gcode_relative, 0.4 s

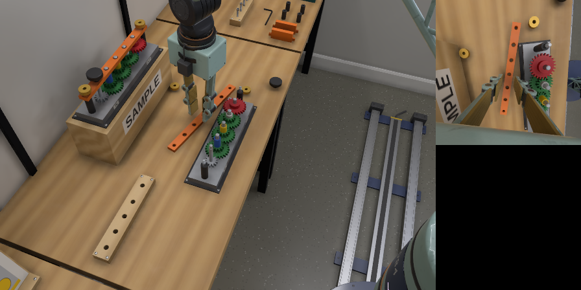R 705 -276 47, 0 0 -100, -97 24 0, 35. Camera 379 448 878, 22 -58 -78, -94 -35 0

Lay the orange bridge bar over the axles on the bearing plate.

G91 G1 X-0.3 Y-0.4 Z-17.6 A0.0 B0.0 C0.0 S35.8
